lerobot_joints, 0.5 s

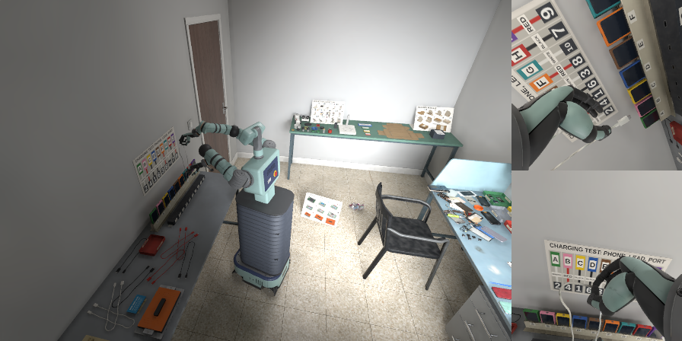R joints 112 22 -54 71 87 -81 112, 545 169 1315, 11 62 -77, 99 -2 13, 0, tips 14 34 90, 16 45 91, 5 38 54. L joints 122 19 -125 89 112 -122 105, 536 151 1065, -1 95 -32, -100 -1 1, 26, tips 13 -21 104, 18 -58 105, 3 -60 105. Torso joints 277. Base. Camera -648 1324 2147, 39 -74 -55, -89 -46 -1
{"right_j1.pos": 111.7, "right_j2.pos": 22.2, "right_j3.pos": -54.4, "right_j4.pos": 71.1, "right_j5.pos": 86.7, "right_j6.pos": -81.5, "right_j7.pos": 112.4, "right_grip.pos": 0, "right_thumb_x.pos": 14.2, "right_thumb_y.pos": 34.4, "right_thumb_z.pos": 90.4, "right_index_x.pos": 16.1, "right_index_y.pos": 45.4, "right_index_z.pos": 91.4, "right_middle_x.pos": 5.5, "right_middle_y.pos": 37.8, "right_middle_z.pos": 53.9, "left_j1.pos": 121.6, "left_j2.pos": 18.9, "left_j3.pos": -125.0, "left_j4.pos": 89.3, "left_j5.pos": 112.4, "left_j6.pos": -121.7, "left_j7.pos": 105.3, "left_grip.pos": 32, "left_thumb_x.pos": 12.6, "left_thumb_y.pos": -20.6, "left_thumb_z.pos": 104.1, "left_index_x.pos": 17.7, "left_index_y.pos": -58.1, "left_index_z.pos": 105.2, "left_middle_x.pos": 3.5, "left_middle_y.pos": -59.5, "left_middle_z.pos": 104.8, "t1.pos": 276.8, "forward.pos": 0.0, "left.pos": 0.0, "turn_left.pos": 0.0}

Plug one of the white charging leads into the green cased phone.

{"right_j1.pos": 111.7, "right_j2.pos": 22.2, "right_j3.pos": -54.4, "right_j4.pos": 71.1, "right_j5.pos": 86.7, "right_j6.pos": -81.4, "right_j7.pos": 112.3, "right_grip.pos": 0, "right_thumb_x.pos": 14.9, "right_thumb_y.pos": 38.6, "right_thumb_z.pos": 88.8, "right_index_x.pos": 16.6, "right_index_y.pos": 42.0, "right_index_z.pos": 89.6, "right_middle_x.pos": 5.5, "right_middle_y.pos": 37.9, "right_middle_z.pos": 53.8, "left_j1.pos": 121.0, "left_j2.pos": 18.6, "left_j3.pos": -125.4, "left_j4.pos": 88.7, "left_j5.pos": 111.7, "left_j6.pos": -121.8, "left_j7.pos": 105.1, "left_grip.pos": 34, "left_thumb_x.pos": 12.3, "left_thumb_y.pos": -19.0, "left_thumb_z.pos": 104.3, "left_index_x.pos": 17.7, "left_index_y.pos": -59.1, "left_index_z.pos": 105.4, "left_middle_x.pos": 3.5, "left_middle_y.pos": -60.2, "left_middle_z.pos": 105.1, "t1.pos": 276.9, "forward.pos": 0.0, "left.pos": 0.1, "turn_left.pos": 0.0}
